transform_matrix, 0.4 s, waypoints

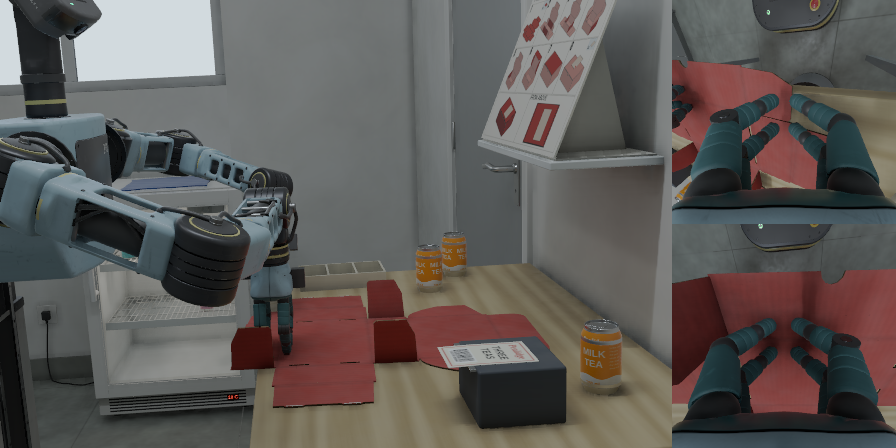R 380 -25 18, 0 -1 -100, 7 100 -1, 15, tips 18 -15 131, 19 15 131, -19 15 131, -19 -15 131. L 372 204 28, -2 -38 -93, 5 92 -38, 10, tips 19 13 131, 19 -13 131, -19 -13 131, -19 13 131. Base. Camera 429 -1242 433, 5 98 -18, 100 -6 -5
right matrix: -0.998 0.066 -0.001 0.380 0.066 0.998 -0.014 -0.025 0.000 -0.014 -1.000 0.018; gripper: 0.015; thumb: 0.018 -0.015 0.131; index: 0.019 0.015 0.131; middle: -0.019 0.015 0.131; ring: -0.019 -0.015 0.131
left matrix: -0.998 0.050 -0.022 0.372 0.055 0.925 -0.377 0.204 0.002 -0.378 -0.926 0.028; gripper: 0.010; thumb: 0.019 0.013 0.131; index: 0.019 -0.013 0.131; middle: -0.019 -0.013 0.131; ring: -0.019 0.013 0.131
base: 0.000 0.000 0.000

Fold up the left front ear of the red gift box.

right matrix: -0.998 0.066 -0.004 0.379 0.066 0.998 -0.020 -0.023 0.002 -0.020 -1.000 0.011; gripper: 0.019; thumb: 0.019 -0.016 0.131; index: 0.019 0.020 0.133; middle: -0.019 0.020 0.133; ring: -0.019 -0.016 0.131
left matrix: -0.998 0.050 -0.024 0.369 0.055 0.925 -0.377 0.203 0.003 -0.377 -0.926 0.019; ring: -0.019 0.013 0.132
